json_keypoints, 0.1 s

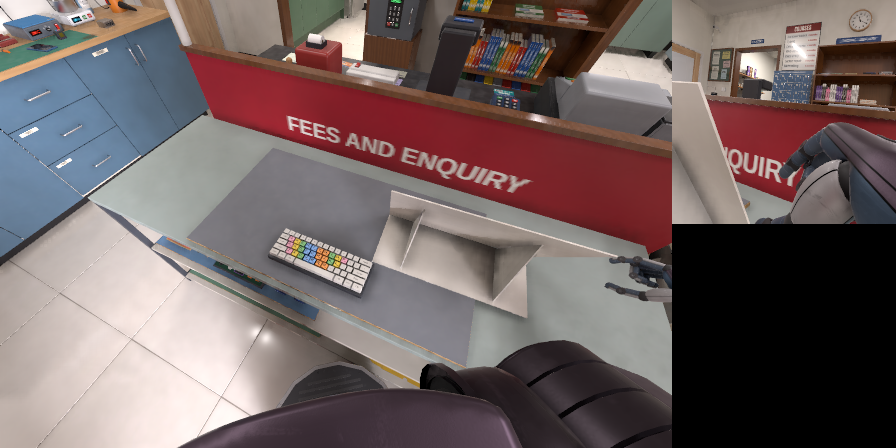R 226 -630 193, 64 44 -63, 77 -40 50, 25, tips 12 13 105, 13 66 106, 6 37 62, -8 33 55, -18 33 50. Base. Head -11 54. Camera 120 -18 676, 57 -11 -81, -19 -98 0
{"arm": {"points": [149.0, -683.3, 268.3, 208.3, -621.5, 181.4, 243.0, -639.4, 204.0], "thumb": [12.4, 13.3, 104.8], "index": [12.7, 65.6, 105.6], "middle": [5.5, 36.5, 62.4], "ring": [-8.1, 33.4, 55.2], "little": [-17.5, 33.2, 50.0]}, "base": [0.0, 0.0, 0.000], "head": [-0.187, 0.948]}

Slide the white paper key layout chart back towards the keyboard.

{"arm": {"points": [166.8, -678.3, 252.1, 234.7, -607.8, 179.1, 267.1, -630.2, 201.8], "thumb": [12.6, 13.6, 104.8], "index": [12.7, 65.4, 105.5], "middle": [4.7, 36.4, 61.6], "ring": [-8.2, 33.3, 55.1], "little": [-17.8, 33.2, 49.7]}, "base": [-0.1, -0.1, 0.000]}
